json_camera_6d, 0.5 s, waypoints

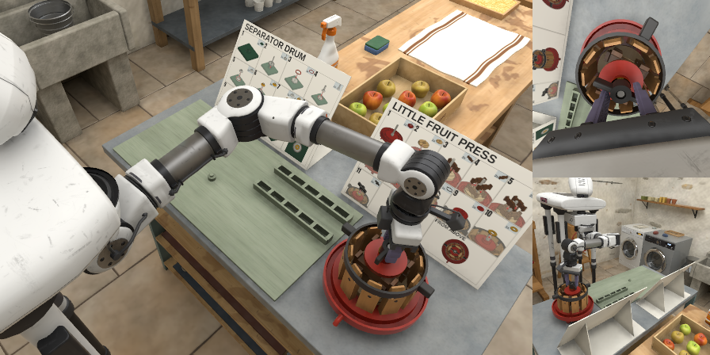R 255 142 854, -2 66 75, -12 75 -65, 42. Base. Camera 931, 2 -66 -75
{"arm": {"position": [0.255, 0.142, 0.854], "rotation": [0.992, 0.107, -0.063, -0.122, 0.746, -0.655], "gripper": 0.042}, "base": [0.000, 0.000, 0.000]}

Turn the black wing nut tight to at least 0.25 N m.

{"arm": {"position": [0.256, 0.099, 0.805], "rotation": [0.992, 0.107, -0.063, -0.122, 0.746, -0.654], "gripper": 0.096}, "base": [0.000, 0.000, 0.001]}
